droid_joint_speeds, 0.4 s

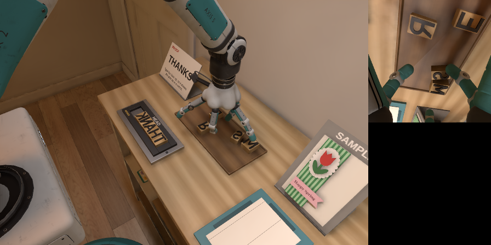R joints -5 41 100 1 39 46, 606 48 66, 0 1 -100, 74 -67 -1, 158, tips 0 -119 127, 111 -36 129, 20 28 147, -69 95 129, -33 -10 146. Torso joints 720. Base. Camera 214 -336 630, 39 57 -72, 81 -59 -2

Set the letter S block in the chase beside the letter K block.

[0.16, 0.20, -0.27, -0.02, 0.06, -0.29, 0.00, 0.000, 0.000, 0.000, 0.000, 0.000, 0.000, 0.000, 0.000, 0.000, 0.000, 0.000, 0.000, 0.000, 0.000, 0.000, 0.000, 0.000, 0.000, 0.000]
